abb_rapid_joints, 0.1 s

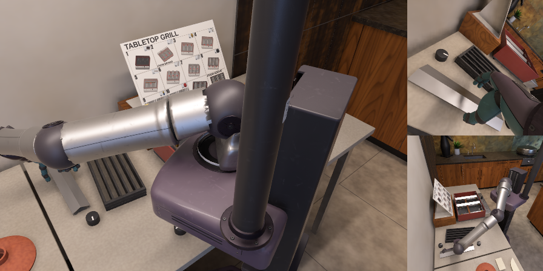R joints -33 103 -68 35 45 82 119, 639 62 56, 0 0 -100, -38 -93 0, 74, tips 15 3 124, 24 91 125, 6 91 126, -10 40 66, -21 39 60. Torso joints 870. Base. Camera -151 461 833, 39 -67 -64, -86 -51 1
MoveAbsJ [-33.0,103.3,-68.1,35.3,45.1,82.3,119.1], vmax, fine, tool0;
g_MoveTo 73.5;
Set_thumb [14.6,2.7,124.5];
Set_index [23.9,91.0,125.2];
Set_middle [6.0,91.4,125.5];
Set_ring [-10.0,39.8,65.9];
Set_little [-21.4,39.0,59.8];
Set_torso [869.8];
Set_base [0.0,0.0,0.0];

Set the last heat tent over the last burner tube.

MoveAbsJ [-31.2,105.8,-68.2,30.9,44.5,82.7,121.3], vmax, fine, tool0;
g_MoveTo 68.3;
Set_thumb [15.6,7.7,124.5];
Set_index [23.9,88.0,125.2];
Set_middle [6.0,88.4,124.5];
Set_ring [-10.0,39.8,64.9];
Set_little [-21.4,39.0,58.8];
